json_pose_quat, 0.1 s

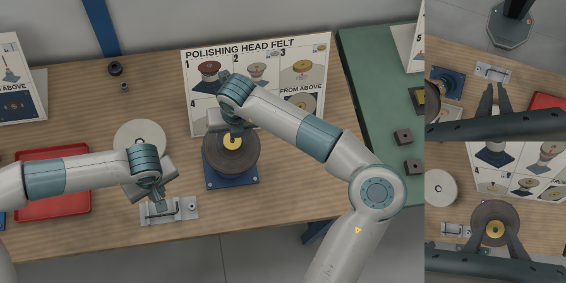R 620 -243 205, 0 0 -100, 0 -100 0, 52. L 512 -28 163, 0 0 -100, -42 91 0, 13. Base. Camera 185 -130 1313, 37 -5 -93, -14 -99 0
{"right": {"position": [0.620, -0.243, 0.205], "rotation": [0.001, 1.000, -0.002, 0.000], "gripper": 0.052}, "left": {"position": [0.512, -0.028, 0.163], "rotation": [0.001, -0.216, 0.976, -0.002], "gripper": 0.013}, "base": [0.000, 0.000, 0.000]}

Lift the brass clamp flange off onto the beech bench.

{"right": {"position": [0.617, -0.261, 0.207], "gripper": 0.042}, "left": {"position": [0.518, -0.031, 0.164], "rotation": [0.001, -0.201, 0.979, -0.001], "gripper": 0.039}}
